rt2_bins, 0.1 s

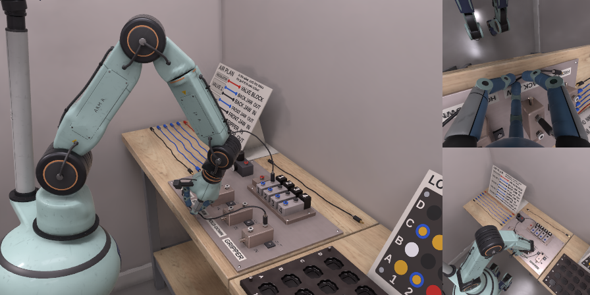R 290 -83 25, -13 45 -88, 72 66 23, 11, tips 0 -10 147, 17 10 146, -9 5 148. Camera -279 -1015 755, 53 73 -44, 81 -59 -2

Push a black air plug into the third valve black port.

0 131 129 128 128 128 135 238 128 128 128 128 128 128 128 128 128
